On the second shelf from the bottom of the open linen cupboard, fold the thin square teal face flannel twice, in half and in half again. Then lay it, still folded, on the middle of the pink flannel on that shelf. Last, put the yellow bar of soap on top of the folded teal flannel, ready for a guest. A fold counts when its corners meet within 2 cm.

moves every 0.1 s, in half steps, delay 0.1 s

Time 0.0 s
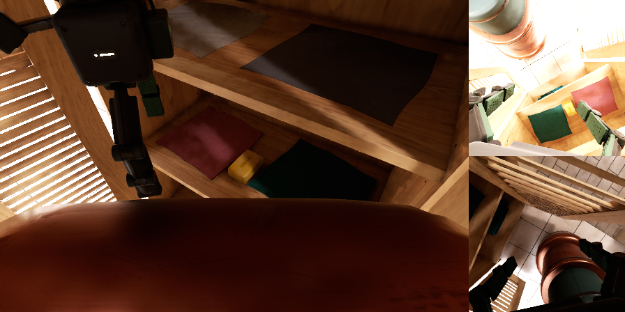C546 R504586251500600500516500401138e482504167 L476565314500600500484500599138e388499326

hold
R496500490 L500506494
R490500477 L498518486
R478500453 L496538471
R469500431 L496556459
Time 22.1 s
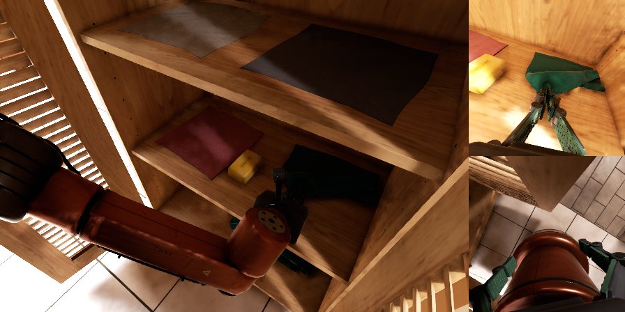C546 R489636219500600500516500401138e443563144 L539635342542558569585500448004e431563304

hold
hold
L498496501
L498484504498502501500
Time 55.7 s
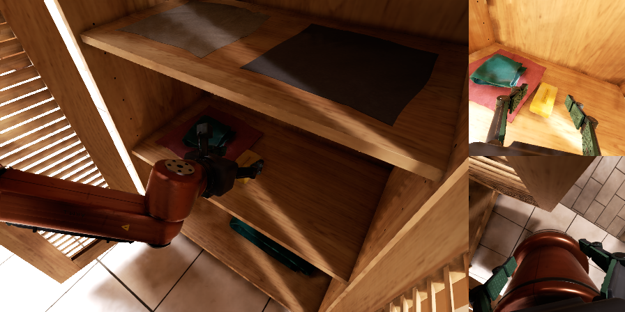C546 R489636219500600500516500401138e443563144 L504622364540555573588500452085e396557305

L463496588495496504460
L462500597497498505460
L467506593498498507467
L473514585498500507500e503488540
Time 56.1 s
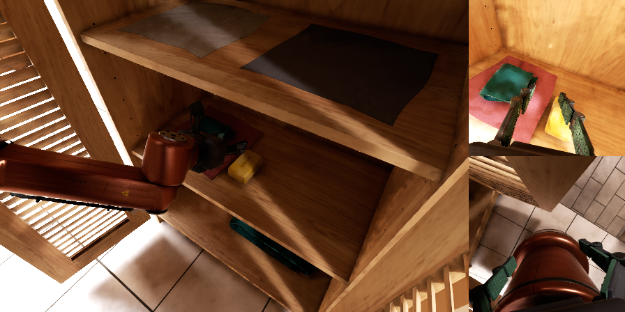C546 R489636219500600500516500401138e443563144 L497623383536558573589502454046e393554314

L476516576498500507500
L482516558498500507500
L487510543
L493506522
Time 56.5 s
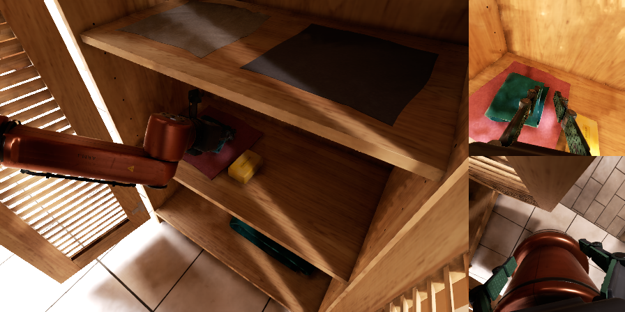C546 R489636219500600500516500401138e443563144 L494625393535560572589505454035e395552320

hold
L500500500501500502500
hold
hold
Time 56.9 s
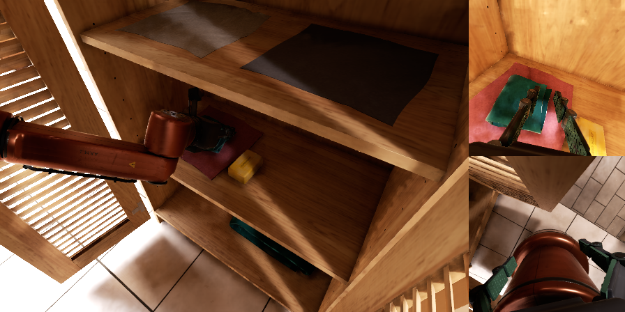C546 R489636219500600500516500401138e443563144 L494625394534560572589506454035e395552320

hold
L498502504501500504500
L499508511505500509500
L500514518507502515500
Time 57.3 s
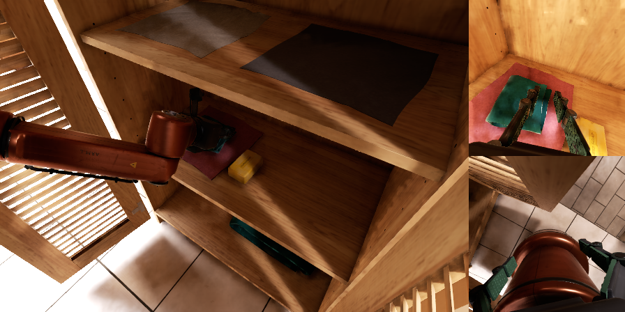C546 R489636219500600500516500401138e443563144 L494626395532560573588510454035e396552321

L500520518507502515500
L500520516506502510500
L498522507504502507500
L500518503
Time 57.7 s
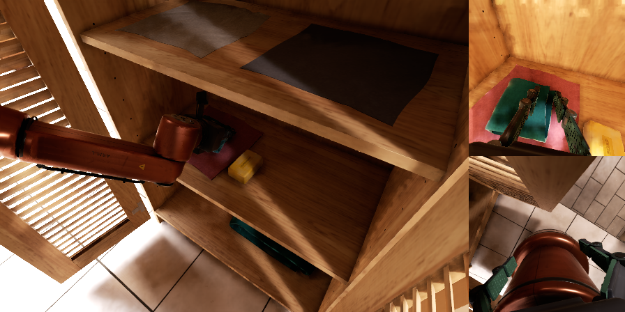C546 R489636219500600500516500401138e443563144 L494630398529559575587517453035e400553322

L500514500
L500508500500500500497
hold
hold
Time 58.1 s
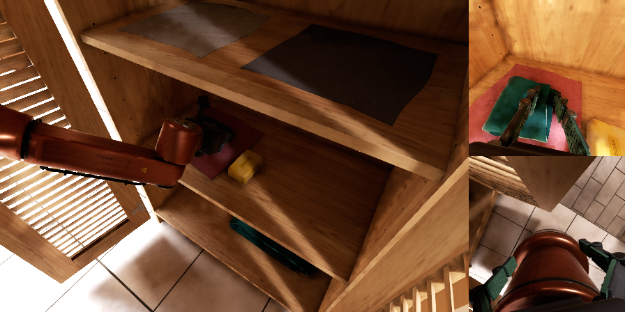C546 R489636219500600500516500401138e443563144 L494632398529559575587518453033e401553322

L500500500500500500490
L500500500500500500490
L500500500500500500490
L502500499499500498490
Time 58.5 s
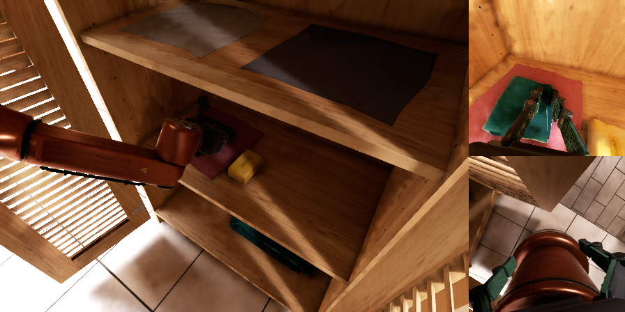C546 R489636219500600500516500401138e443563144 L494632398529559575587518453018e401553322

L502500499499500498490
L499500498500500500492
L499500498500500500495
hold
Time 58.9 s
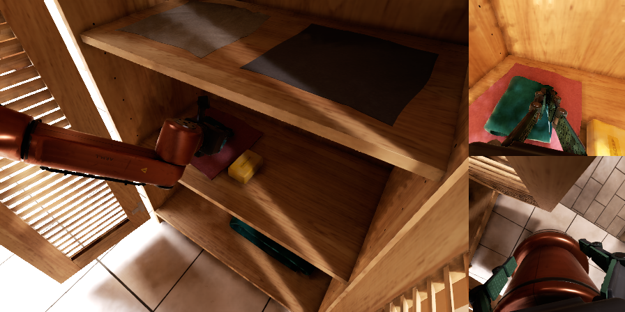C546 R489636219500600500516500401138e443563144 L494632398529559575587517453005e401553322

hold
hold
hold
L500498500500500500490
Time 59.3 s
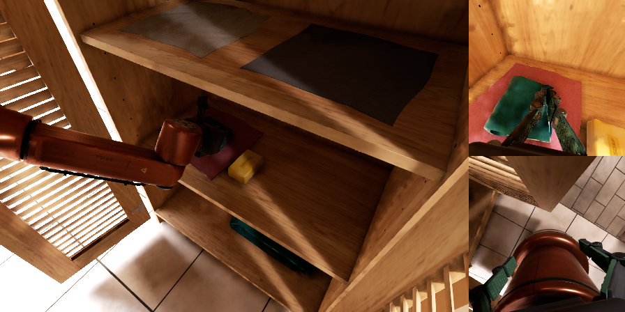C546 R489636219500600500516500401138e443563144 L494632398529559575587517453005e401553322

hold
hold
hold
L502498499
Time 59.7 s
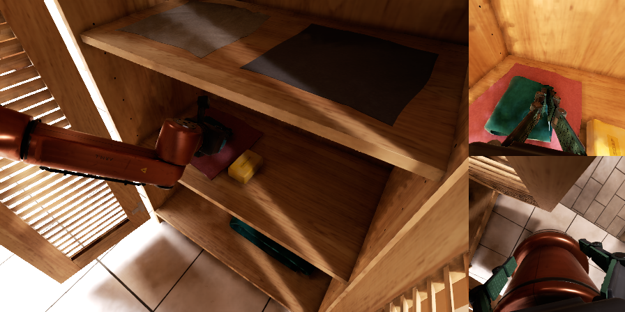C546 R489636219500600500516500401138e443563144 L494632398529559575587517453004e401553322

L504496499
L509494495
L513494494
L512496492
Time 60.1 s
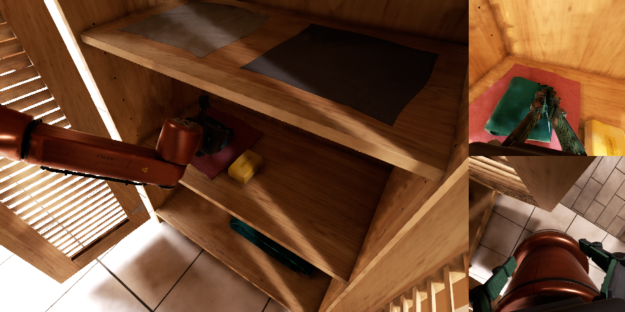C546 R489636219500600500516500401138e443563144 L495631397529559575587517453004e401554322

L509498495
L506500498
hold
hold
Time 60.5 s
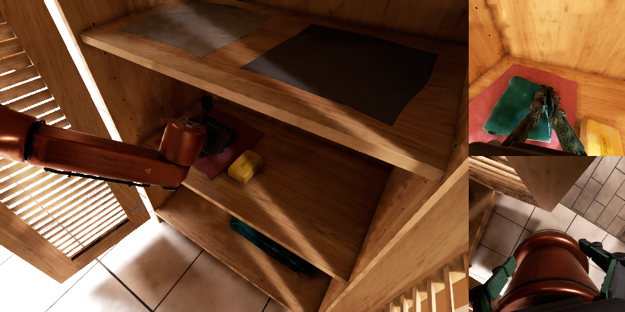C546 R489636219500600500516500401138e443563144 L496631396529559575587517453004e402554322

hold
L500498500500500500525
hold
hold
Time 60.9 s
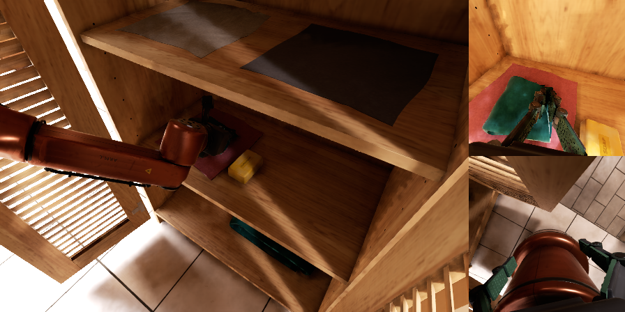C546 R489636219500600500516500401138e443563144 L497631396529559575587517453013e402554322

hold
hold
hold
hold
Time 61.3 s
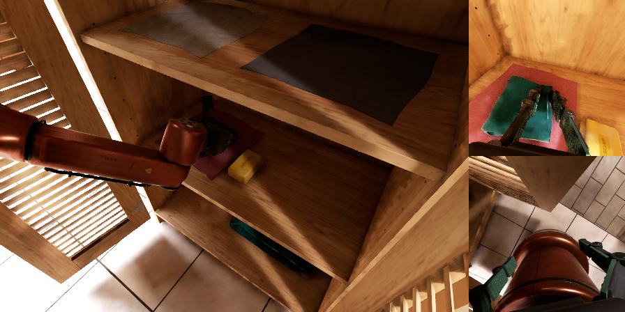C546 R489636219500600500516500401138e443563144 L496631396529559575587517453029e402554322

L499494498
L500488497499500498500
L499478493499500496500
L498472489496500493516
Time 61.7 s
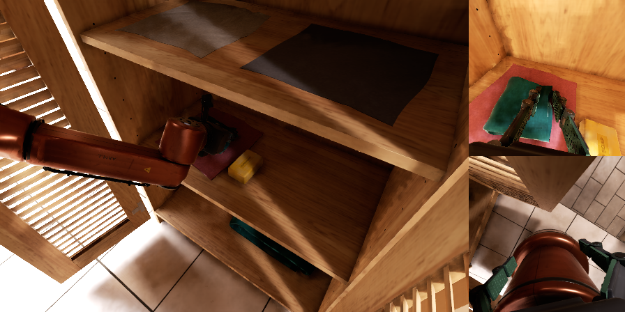C546 R489636219500600500516500401138e443563144 L497629396530559575587516453029e401554322

L494470481495498488500
L493474474495498486500
L495480473497498487500
L496488480498498491500
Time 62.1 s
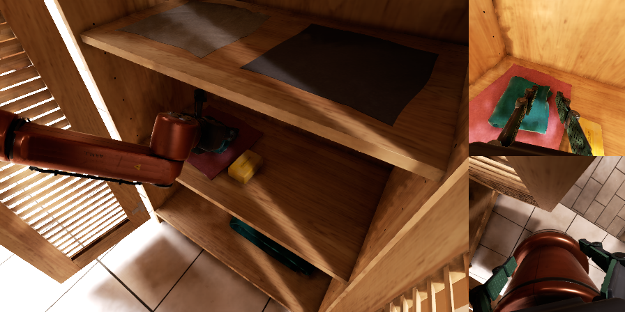C546 R489636219500600500516500401138e443563144 L495624392533559573588508454045e395553320

L499492490
hold
hold
hold
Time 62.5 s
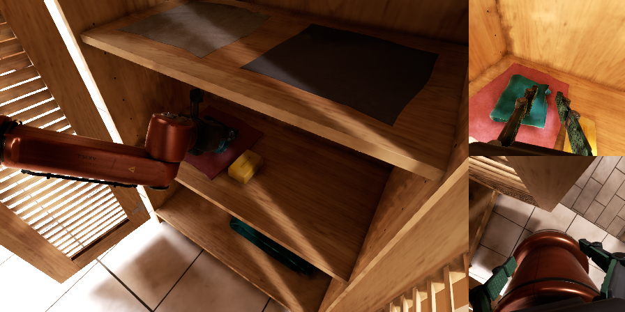C546 R489636219500600500516500401138e443563144 L495623390534559573589506454045e394553319

L504498483500500497540
L511494464500500494540
L519490436501500492540
L525486420502500490540
